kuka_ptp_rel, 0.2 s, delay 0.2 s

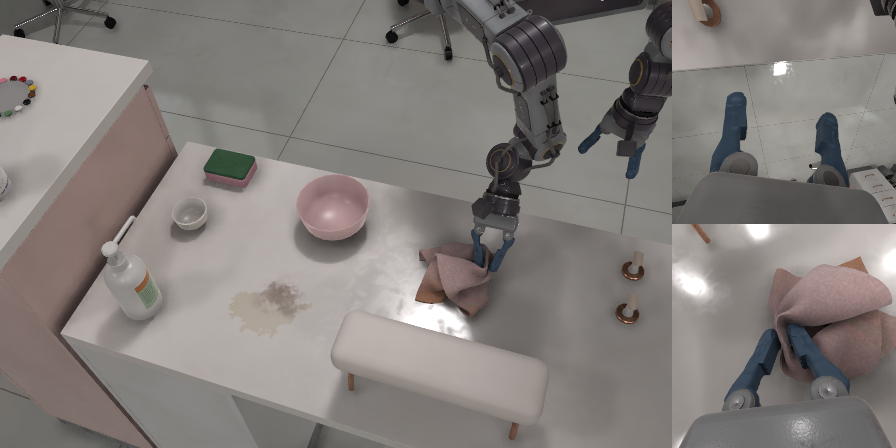R joints 100 -10 18 111 60 39 -114, 391 -225 801, 64 -36 -67, -50 -87 -1, 7. L joints 108 11 74 110 61 -10 143, 312 0 924, -1 -18 -98, -74 -66 13, 72. Torso joints 479. Base. Camera 1022 -511 1804, -61 3 -79, 17 98 -9

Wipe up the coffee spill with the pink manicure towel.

R: PTP_REL {A1 1.26, A2 -0.41, A3 0.89, A4 1.99, A5 1.34, A6 -0.40, A7 1.65}
R: GRIP(59.4)
